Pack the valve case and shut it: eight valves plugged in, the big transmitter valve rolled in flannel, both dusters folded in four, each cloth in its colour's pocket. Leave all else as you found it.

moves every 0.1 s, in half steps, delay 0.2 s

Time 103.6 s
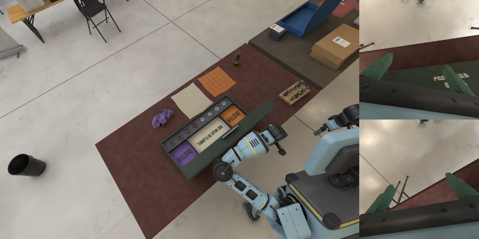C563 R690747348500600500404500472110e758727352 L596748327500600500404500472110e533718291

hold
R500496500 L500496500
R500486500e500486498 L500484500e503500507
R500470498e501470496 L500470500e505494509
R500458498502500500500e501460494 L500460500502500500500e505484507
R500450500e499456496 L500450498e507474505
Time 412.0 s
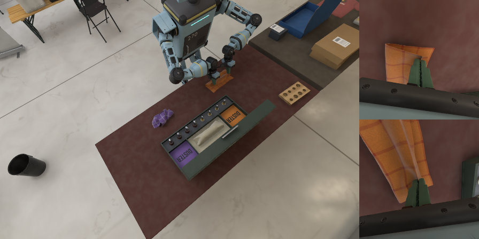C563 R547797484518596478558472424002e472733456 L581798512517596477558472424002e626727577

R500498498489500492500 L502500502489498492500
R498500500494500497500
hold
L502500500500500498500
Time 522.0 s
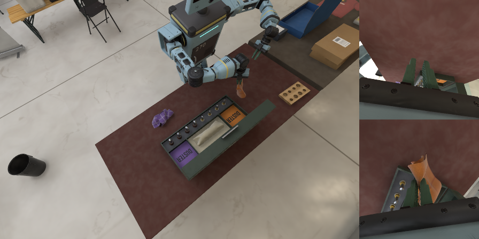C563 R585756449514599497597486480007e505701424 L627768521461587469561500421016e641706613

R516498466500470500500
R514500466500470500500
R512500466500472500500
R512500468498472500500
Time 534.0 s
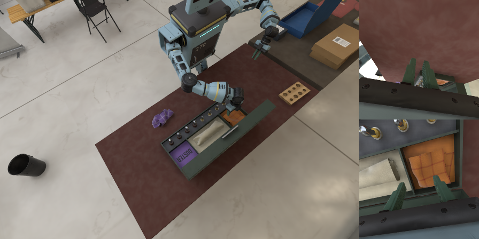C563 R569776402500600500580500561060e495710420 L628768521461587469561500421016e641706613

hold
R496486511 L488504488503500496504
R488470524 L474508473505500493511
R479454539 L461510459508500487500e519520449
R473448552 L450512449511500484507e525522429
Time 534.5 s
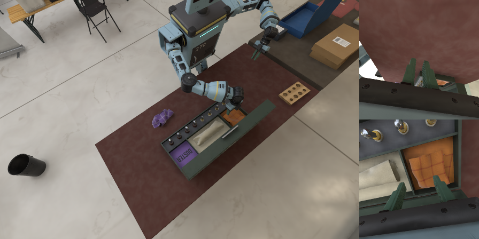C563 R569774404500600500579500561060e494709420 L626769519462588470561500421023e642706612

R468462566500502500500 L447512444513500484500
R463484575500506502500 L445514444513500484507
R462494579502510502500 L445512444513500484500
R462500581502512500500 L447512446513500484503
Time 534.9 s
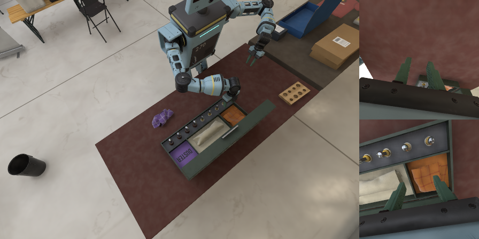C563 R562766416500600499580500560060e486704417 L615771508472594478561500421040e646711597

R462504581502512500500 L457510456511500486500
R462506581500510500500 L467508468506500489500
R463508583500510500500 L482504485
R466508579502510502500
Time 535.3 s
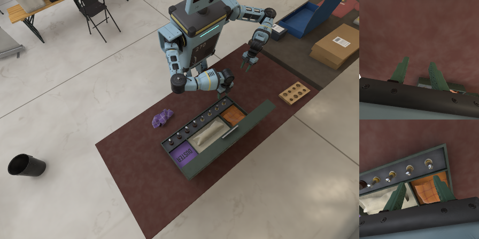C563 R554766433500600500585500553060e479705416 L605774497483598487561500421044e648717576

R472506566502508502500 L502500500500500500500
R482506548502506500500
R490504525 L500500500
R497502508
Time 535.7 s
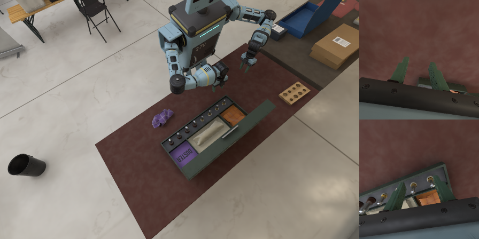C563 R547767449500600499588501547060e478706416 L604774496484598487561500421044e648718572

R500500500500500500500
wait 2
B500499500
B499496500
B498493500
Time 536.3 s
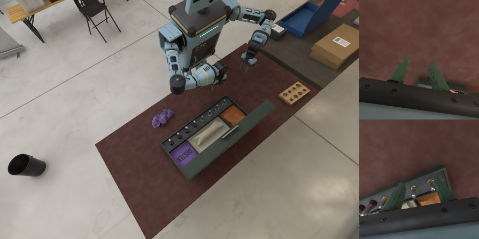C563 R546768450500600500589500546060e477707416 L604774496484598487561500421044e648718572

B498491500
B497489500
B496487500
B496484500
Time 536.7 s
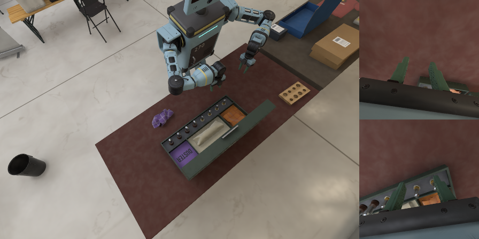C563 R543767449500600500589500546060e474707414 L600774495484598487561500421044e644718570

B495481500
B494479500
B494477500
B494475500
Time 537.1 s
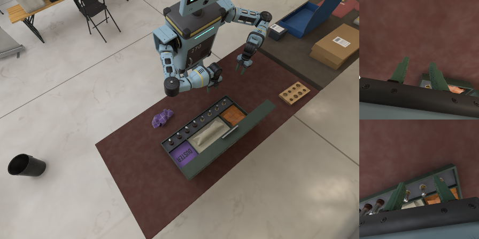C563 R536768446500600500589500546060e469707412 L594774492484598487561500421044e639718568

B493473500
B492472500
B492470500
B491468500
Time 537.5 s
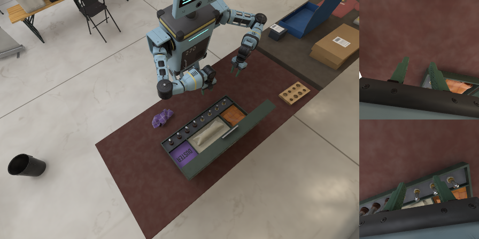C563 R524768441500600500589500546060e455707406 L582774487484598487561500421044e626718563

B491466500
B491465500
B490464500
B490463500
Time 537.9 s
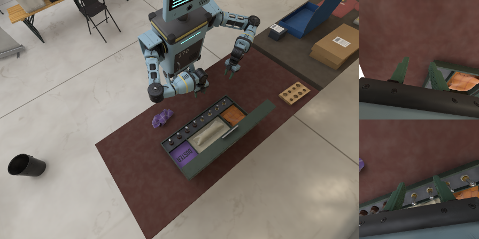C563 R512767436500600500589500546060e445707402 L570774482484598487561500421044e616718558

B490462500
B490461500
B489461500
B489460500
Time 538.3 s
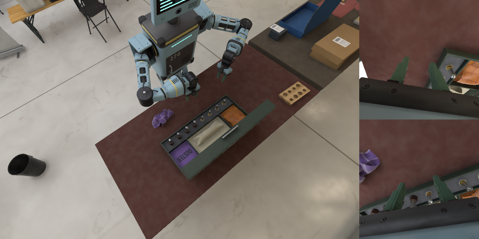C563 R497767430500600500589500546060e430707396 L554774475484598487561500421044e601718552

B489460500
R500500500 B489460500
B490460500
B490460500
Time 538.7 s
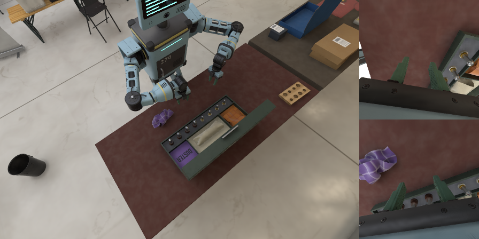C563 R480767423500600500589500546060e413707389 L537774468484598487561500421044e584718545

B489460500
B489461500
B490462500
B490462500
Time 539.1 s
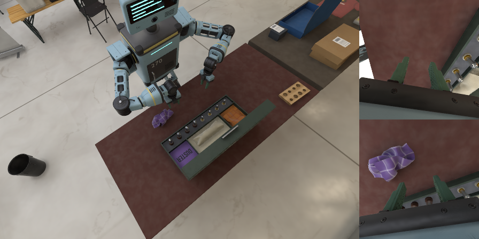C563 R463768415500600500589500546060e397707382 L521774461484598487561500421044e567718538

B490463500
B491465500
B491466500
B491467500
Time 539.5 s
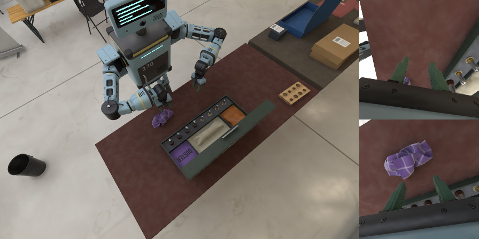C563 R448768409500600500589500546060e381707375 L505774455484598487561500421044e551718531

B492469500
B492471500
B493473500
B493475500
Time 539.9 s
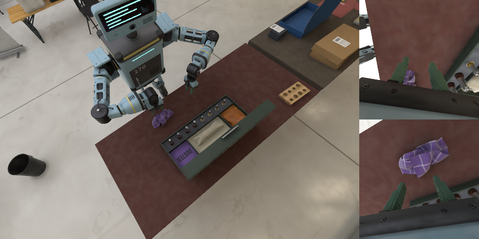C563 R434768403500600500589500546060e367707369 L492774449484598487561500421044e538718525

B494476500
B494478500
B495481500
B495484500
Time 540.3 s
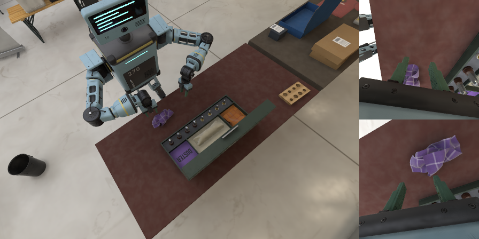C563 R424767399500600500589500546060e356707365 L482774445484598487561500421044e527718521

B496486500
B497488500
B498490500
B498492500
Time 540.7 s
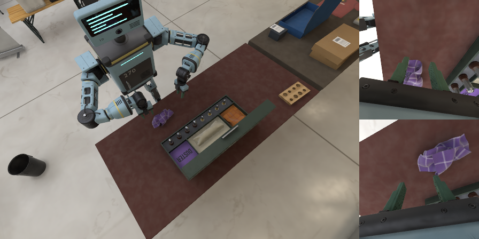C563 R417767396500600500589500546060e349707362 L475774442484598487561500421044e520718518

B498495500
hold
hold
hold
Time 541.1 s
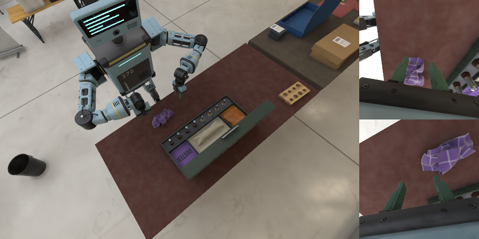C563 R414768395500600500589500546060e346707361 L472774441484598487561500421044e516718517

hold
hold
hold
hold
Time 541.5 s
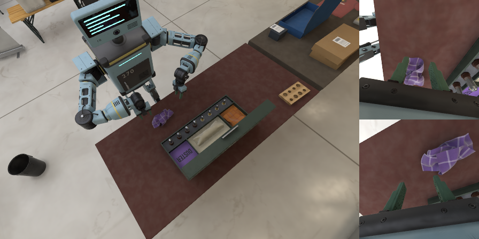C563 R415768395500600500589500546060e346707361 L472774441484598487561500421044e517718517

hold
R504504503501506496503
R507508505501514494496
R509512506500524490500
R513514508500530486495
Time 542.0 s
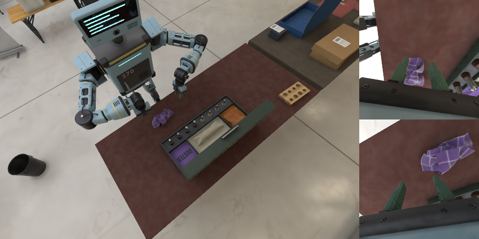C563 R415768396501600500589499545062e346707361 L472774441484598487561500421044e517718517

R515516509501532484500
R515518509501534484496
R514518511503534484500
R514516511503532484497
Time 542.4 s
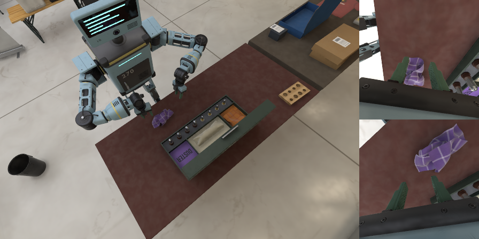C563 R418771397510599499596490525052e344711361 L472774441484598487561500421044e517718517

R512516510500532486500
R512516510501532484497
R512518512501532484500
R512516510501532484497
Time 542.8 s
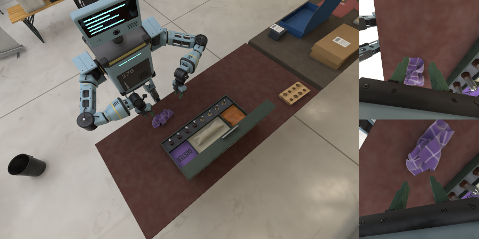C563 R421774399521598497598479501045e343716362 L472774441484598487561500421044e517718517

R514516511501532484500
R512516510497532483500
R512516510493530484500
R512514512489528482496
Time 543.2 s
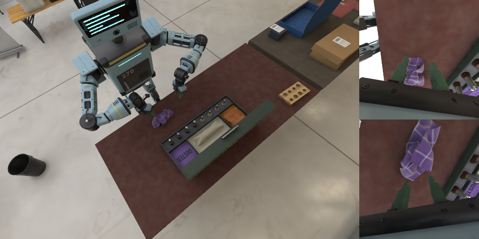C563 R424778402531595491592468477039e343722363 L472774441484598487561500421044e517718517

R514512513485528481500e526532515
R514512515485528481500e531534518
R511514516487528481500
R509514516487528481496
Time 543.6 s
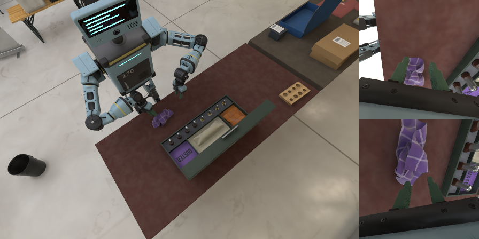C563 R426781404540589476580454461035e346729366 L472774441484598487561500421044e517718517

R509512516485528481500e543524522
R507512516487528481500e572480508
R506512513487528481500e597444505
R504516511487526481497e601444514
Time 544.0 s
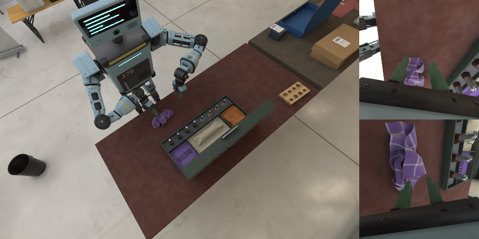C563 R428784408545579459562439451031e354737371 L472774441484598487561500421044e516718517

R503516509488520486500e575466521
R499522508493514491500e551488523
R499522508e531498518
R499524508500502500500e518504511
